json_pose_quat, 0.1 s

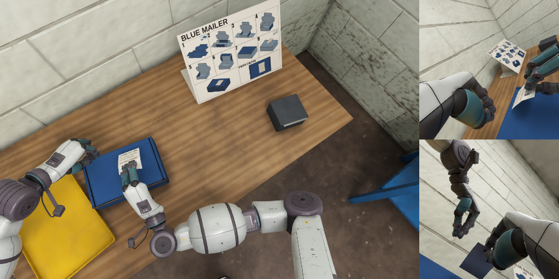R 681 1 170, 93 -2 -37, 37 0 93, 0, tips 22 51 152, 29 66 154, 6 65 154. L 770 99 184, 21 -22 -95, -65 70 -31, 0, tips 21 -54 152, 31 -65 154, 6 -61 153. Base. Camera 406 -161 978, 30 -13 -94, -41 -91 0
{"right": {"position": [0.681, 0.001, 0.170], "rotation": [0.403, 0.591, 0.580, 0.390], "gripper": 0.000, "thumb": [0.022, 0.051, 0.152], "index": [0.029, 0.066, 0.154], "middle": [0.006, 0.065, 0.154]}, "left": {"position": [0.770, 0.099, 0.184], "rotation": [0.060, -0.362, 0.919, -0.145], "gripper": 0.000, "thumb": [0.021, -0.054, 0.152], "index": [0.031, -0.065, 0.154], "middle": [0.006, -0.061, 0.153]}, "base": [0.000, 0.000, 0.000]}

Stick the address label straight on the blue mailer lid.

{"right": {"position": [0.683, 0.018, 0.166], "rotation": [0.402, 0.590, 0.581, 0.391], "thumb": [0.023, 0.068, 0.146], "index": [0.029, 0.054, 0.149], "middle": [0.007, 0.057, 0.150]}, "left": {"position": [0.769, 0.099, 0.184], "thumb": [0.024, -0.075, 0.143], "index": [0.029, -0.050, 0.148], "middle": [0.007, -0.056, 0.151]}}
